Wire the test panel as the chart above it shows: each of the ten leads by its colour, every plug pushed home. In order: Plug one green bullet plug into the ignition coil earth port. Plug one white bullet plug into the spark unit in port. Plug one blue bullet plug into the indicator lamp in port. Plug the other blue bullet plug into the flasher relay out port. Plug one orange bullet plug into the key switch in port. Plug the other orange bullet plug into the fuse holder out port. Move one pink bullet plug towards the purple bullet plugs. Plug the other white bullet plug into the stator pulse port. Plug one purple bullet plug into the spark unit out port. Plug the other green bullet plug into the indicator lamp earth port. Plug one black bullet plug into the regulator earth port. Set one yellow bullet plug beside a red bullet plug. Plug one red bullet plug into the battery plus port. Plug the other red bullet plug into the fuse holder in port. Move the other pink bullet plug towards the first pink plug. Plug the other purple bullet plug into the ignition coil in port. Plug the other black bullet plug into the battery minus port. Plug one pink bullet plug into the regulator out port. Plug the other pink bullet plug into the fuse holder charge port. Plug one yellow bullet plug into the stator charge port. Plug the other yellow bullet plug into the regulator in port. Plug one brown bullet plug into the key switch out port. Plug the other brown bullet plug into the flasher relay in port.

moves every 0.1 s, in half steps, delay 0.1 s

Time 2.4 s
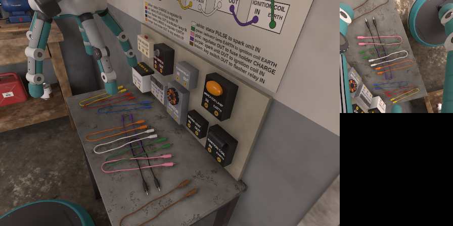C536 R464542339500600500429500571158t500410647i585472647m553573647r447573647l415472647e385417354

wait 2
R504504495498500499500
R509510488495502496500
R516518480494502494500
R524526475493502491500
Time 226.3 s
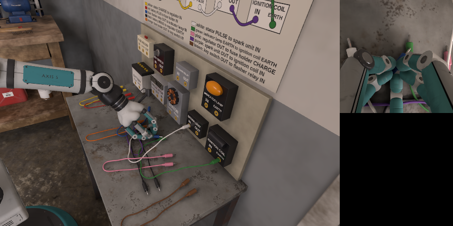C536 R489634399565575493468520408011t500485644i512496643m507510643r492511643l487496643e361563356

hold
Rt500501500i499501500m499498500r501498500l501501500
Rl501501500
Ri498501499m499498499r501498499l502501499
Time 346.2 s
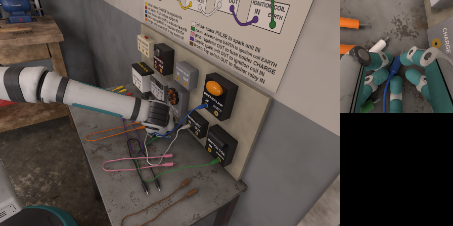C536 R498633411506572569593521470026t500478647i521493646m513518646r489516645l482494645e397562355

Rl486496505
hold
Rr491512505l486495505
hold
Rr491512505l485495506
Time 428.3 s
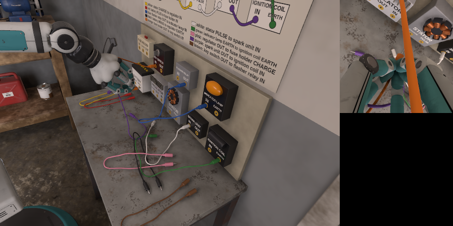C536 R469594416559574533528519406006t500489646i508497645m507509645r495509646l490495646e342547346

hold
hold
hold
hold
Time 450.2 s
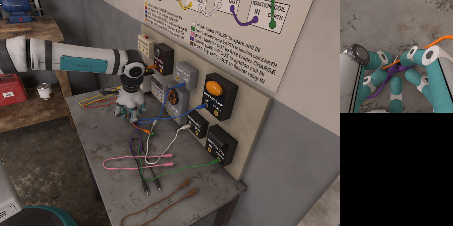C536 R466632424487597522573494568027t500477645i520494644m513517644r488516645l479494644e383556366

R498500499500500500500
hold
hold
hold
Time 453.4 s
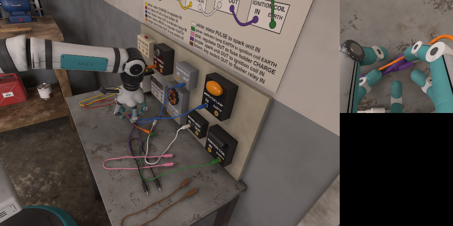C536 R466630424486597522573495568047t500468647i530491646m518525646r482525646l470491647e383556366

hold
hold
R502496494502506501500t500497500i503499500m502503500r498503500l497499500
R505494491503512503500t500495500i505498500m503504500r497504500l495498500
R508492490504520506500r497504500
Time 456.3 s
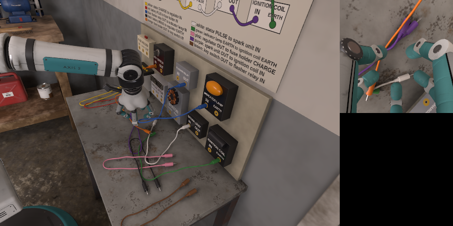C536 R475622414501593535592485536051t500467646i532490647m520527646r480527646l468490647e379553359

R500488487492474474500t500500501i499500500m500500501r500499500l501500500
R500488487494474476500t500501500i498501499m499499500r501498499l503501499
R502490488494474476500t500504499i494502498m496495498r504495498l507502498
R505488487492474474500t500501500i501500500m500499500r500501500l499500500
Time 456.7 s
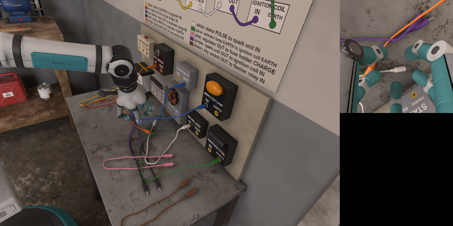C536 R476620411512594532579471554047t500468646i529490646m519526646r482525646l471491646e373551358

R503488486492472474500t500499501
R502490490489472477500t500498501
R500492494486474480500
R501494496483474481500
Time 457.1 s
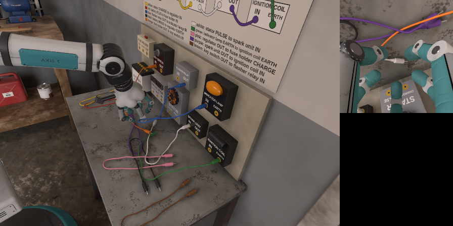C536 R477618409523593529559463572047t500468647i530490646m519525646r482525646l470490646e368550356

R501496496481474481500m500501500r499500501
R501498496481474482500
R499496497481474482500
R499498497481476482500
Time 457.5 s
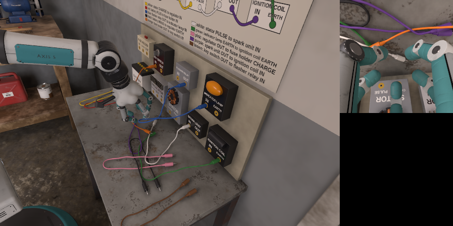C536 R478618408531593521538468586048t500468647i531490646m519526646r481526647l470490646e365549356

R499498496481474481500
R501498496481474481500
R501498496481474482500
R501498496481474482500
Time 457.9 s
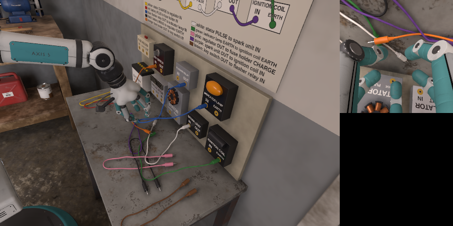C536 R478618408540590515516477596048t500468647i531490646m519526646r481526647l470490646e362548356

R499498496481474482500
R499498496479476486500
R501502498476478491500
R503506499470480494500
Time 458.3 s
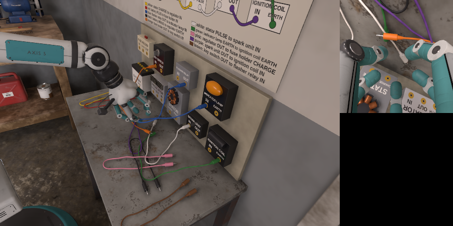C536 R479618407548587509495492600048t500468647i531490646m519526646r481526647l470490646e359548355

R503506497468482495500
R503506497467484497500
R503506497468484499500
R503506499469482497500
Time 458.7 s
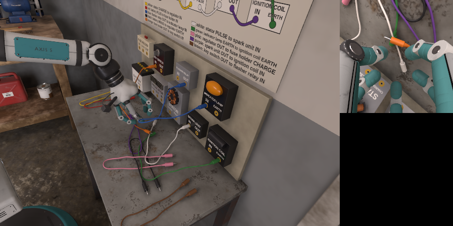C536 R479619406550586495481517597048t500468647i531490646m519526646r481526647l470490646e361548357

R503506499467482497500
R501506498467482497500
R501506498467482497500
R501506496467484497500
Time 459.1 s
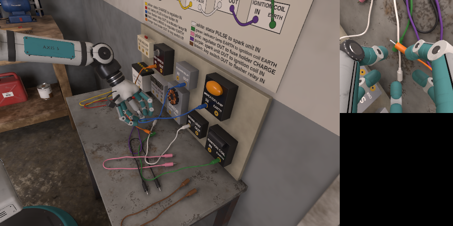C536 R480621406553582481469540586048t500468647i531490646m519526646r481526647l470490646e364549361

R503508497468484499500
R503508499468482499500
R503506497469482497500
R501506496471484498500
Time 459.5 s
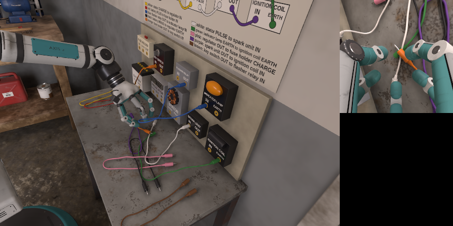C536 R481622405558576469459560569048t500468647i531490646m519526646r481526647l470490646e367550364

R501506498474486497500
R501504498480490497500
R501502498488492498500
R501500498494496500500
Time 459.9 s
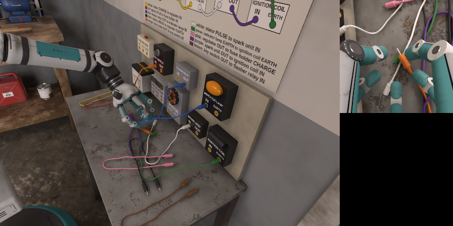C536 R482624405562568462454571553048t500468647i531490646m519526646r481526647l470490646e368551366

R499500497
hold
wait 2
R501500498t500504500i498501501m498497500r503497500l502501501
R501504498497500501500t500505500i495502501m497496500r504496500l505502501
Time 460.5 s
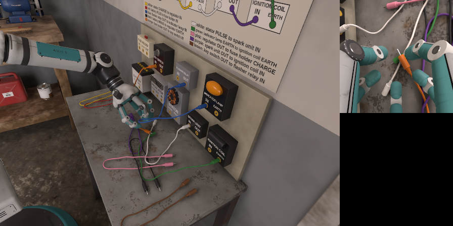C536 R482624405562568461454572551048t500468647i531490646m519526646r481526647l470490646e368551367

R501508498497502503500t500505500i496501500r504495500l504501500
R501510498497502503500t500505500i494502500m497496500r503495500l506501500
R501510498497502503500t500505500i494502500m497496500r503495500l506501500
R501510498497502503500t500505500m497496500r504495500l505502500
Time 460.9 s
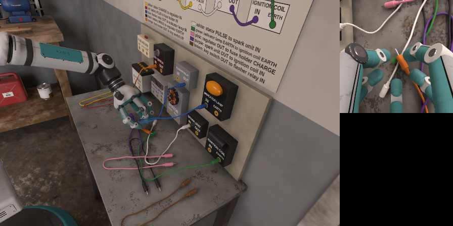C536 R482626405561568459453573550037t500474647i526492647m516522647r485521647l474492647e370552368

R501512498497502503500t500504500i494502500m497496500l505502500
R501512498497502503500t500502500i497501499m499498500r502498499l503501499
R501512498497502501500t500505498i492502496m496494497r504494496l508502496
R501512496t500501500i499500500m499498500r500499500l502500500
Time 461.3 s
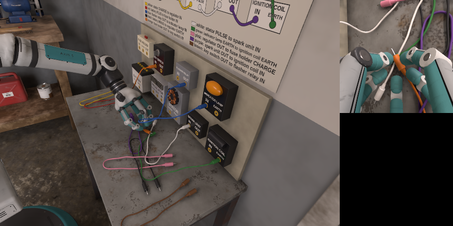C536 R482629405559568456452573549026t500479647i520494647m513518647r488516647l480493647e372553370

R499512496r499501501l500500501
R499508496
R501506498
R501504498
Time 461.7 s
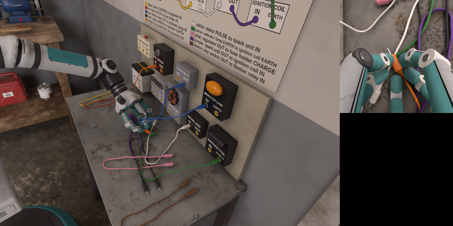C536 R482631405558568456452573549023t500481647i519494647m512516647r489515647l482494647e373553370

hold
hold
hold
Rt500504500i496501500m498497500r502497500l504501500
